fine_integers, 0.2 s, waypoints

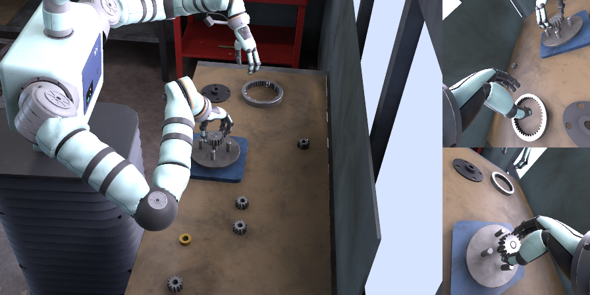R 418 -38 947, 0 0 -100, 81 59 0, 39, tips 13 12 105, 20 63 105, 4 63 105. L 492 232 990, 0 0 -100, -63 78 -1, 47, tips 13 -9 105, 20 -69 105, 5 -69 105. Camera 483 -1050 1822, -4 74 -67, 100 5 0
41772,-3846,94744,14176,28012,41,3872,1254,1180,10469,2042,6300,10532,411,6322,10543,49210,23210,99024,-10476,29594,-89,4733,1271,-939,10465,1980,-6914,10532,523,-6950,10534

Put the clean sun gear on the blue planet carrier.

41686,-3889,93154,14181,27997,56,2416,1373,2768,10238,1801,5370,10348,511,5454,10309,49186,23201,99039,-10473,29588,-72,4752,1237,-863,10463,1979,-6959,10455,526,-6929,10530
